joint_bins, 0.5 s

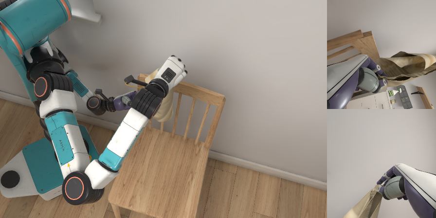R joints -43 74 78 127 109 -41 13, 430 -312 1181, 46 54 -71, 78 14 61, 0, tips 18 48 121, 23 61 122, 6 49 124, -8 29 64, -17 30 57. L joints 14 3 -76 96 83 46 31, 348 -246 874, 33 -84 43, -94 -29 15, 0, tips 16 -40 123, 24 -52 120, 4 -48 123, -8 -28 64, -17 -31 56. Torso joints 341. Camera 42 -901 2142, 26 41 -88, 88 -48 3

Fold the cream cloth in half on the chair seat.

112 118 113 124 53 145 169 0 128 128 128 128 128 128 128 128 128 128 128 128 128 128 128 127 132 127 130 147 116 118 0 128 128 128 128 128 128 128 128 128 128 128 128 128 128 128 129
